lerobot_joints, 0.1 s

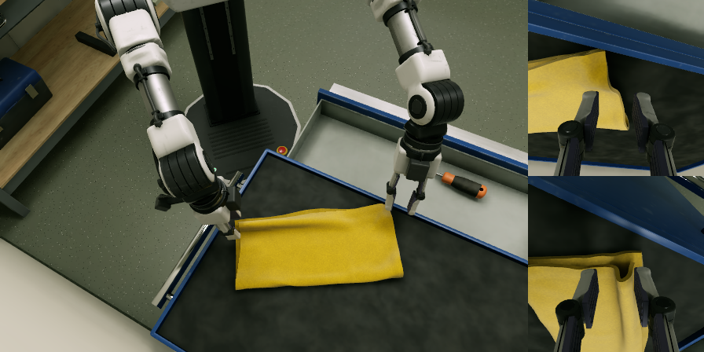R joints 106 -7 31 13 -70 -72, 764 -128 1013, 6 20 -98, -96 28 0, 32. L joints 107 0 35 15 -51 -37, 828 200 1024, 36 -21 -91, 50 87 0, 30. Torso joints 700. Camera 1087 -117 1766, -47 9 -88, 28 96 -5
{"right_j1.pos": 105.8, "right_j2.pos": -6.8, "right_j3.pos": 30.8, "right_j4.pos": 13.5, "right_j5.pos": -70.2, "right_j6.pos": -71.5, "right_grip.pos": 33, "left_j1.pos": 107.4, "left_j2.pos": -0.4, "left_j3.pos": 35.4, "left_j4.pos": 15.2, "left_j5.pos": -51.1, "left_j6.pos": -37.2, "left_grip.pos": 31, "t1.pos": 699.7}

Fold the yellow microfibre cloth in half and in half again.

{"right_j1.pos": 107.5, "right_j2.pos": -6.3, "right_j3.pos": 33.1, "right_j4.pos": 13.6, "right_j5.pos": -69.8, "right_j6.pos": -72.2, "right_grip.pos": 33, "left_j1.pos": 107.3, "left_j2.pos": -0.4, "left_j3.pos": 35.2, "left_j4.pos": 15.2, "left_j5.pos": -51.2, "left_j6.pos": -37.1, "left_grip.pos": 31, "t1.pos": 699.6}
